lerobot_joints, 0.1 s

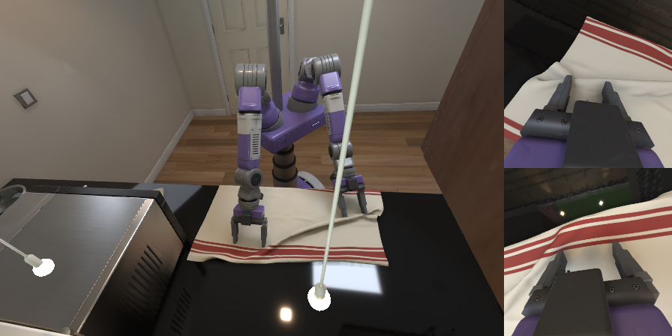R joints 13 40 -36 101 45 3 -35, 453 -538 19, 34 -37 -87, -73 -68 0, 88. L joints -44 74 -23 82 4 -12 4, 600 -188 20, 67 -37 -65, -48 -88 0, 59. Torso joints 287. Camera 865 -706 754, -64 35 -68, 58 81 -13
{"right_j1.pos": 12.9, "right_j2.pos": 40.2, "right_j3.pos": -36.0, "right_j4.pos": 100.9, "right_j5.pos": 45.4, "right_j6.pos": 2.5, "right_j7.pos": -34.7, "right_grip.pos": 94, "left_j1.pos": -43.8, "left_j2.pos": 74.3, "left_j3.pos": -22.6, "left_j4.pos": 81.9, "left_j5.pos": 4.1, "left_j6.pos": -12.0, "left_j7.pos": 3.9, "left_grip.pos": 63, "t1.pos": 287.0}

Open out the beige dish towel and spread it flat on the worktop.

{"right_j1.pos": 6.8, "right_j2.pos": 38.6, "right_j3.pos": -42.4, "right_j4.pos": 102.3, "right_j5.pos": 45.1, "right_j6.pos": 5.5, "right_j7.pos": -32.8, "right_grip.pos": 94, "left_j1.pos": -43.4, "left_j2.pos": 70.9, "left_j3.pos": -21.6, "left_j4.pos": 83.8, "left_j5.pos": 2.7, "left_j6.pos": -9.5, "left_j7.pos": 3.2, "left_grip.pos": 70, "t1.pos": 286.9}
